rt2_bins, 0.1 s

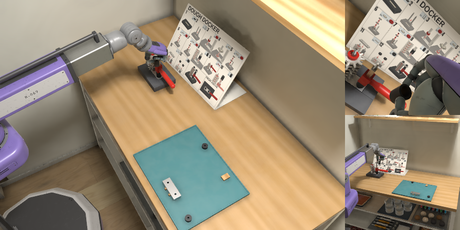R 754 -129 183, -2 0 -100, 97 -26 -2, 4, tips 18 30 104, 18 65 105, 7 33 76, -8 29 69, -17 31 61. Base. Camera 29 -940 1172, 45 44 -78, 70 -71 0

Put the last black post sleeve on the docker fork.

0 136 135 128 128 128 128 255 128 128 128 128 128 128 128 128 128 128 128 128 128 128 128 128 128 128
